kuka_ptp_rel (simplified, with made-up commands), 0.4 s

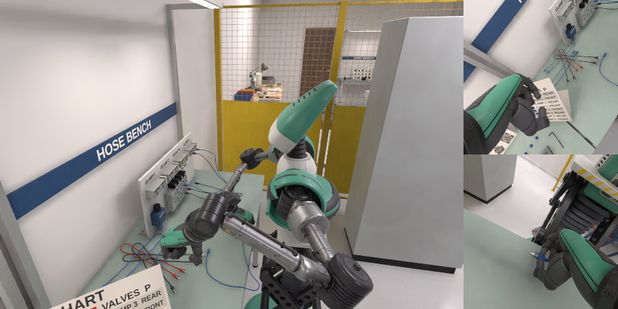R joints 63 36 -93 111 -85 97 83, 226 -111 24, -1 -20 -98, -100 3 0, 0, tips 18 36 105, 19 56 107, 7 44 65, -9 41 58, -21 41 52. L joints 103 115 -68 111 114 -88 -23, 290 483 380, 0 0 -100, -91 42 0, 10, tips 17 -29 107, 18 -65 108, 6 -44 74, -10 -40 66, -21 -39 60. Torso joints 335. Base. Camera 77 950 886, 18 -90 -40, -98 -20 -1

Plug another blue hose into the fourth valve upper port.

R: PTP_REL {A1 2.13, A2 1.13, A3 2.21, A4 3.29, A5 3.25, A6 2.22, A7 3.01}
R: GRIP(0.2)
R: SET_middle({middle_x 0.0, middle_y 1.0, middle_z -1.5})
R: SET_ring({ring_x -1.0, ring_y 0.8, ring_z -1.4})
L: GRIP(9.7)
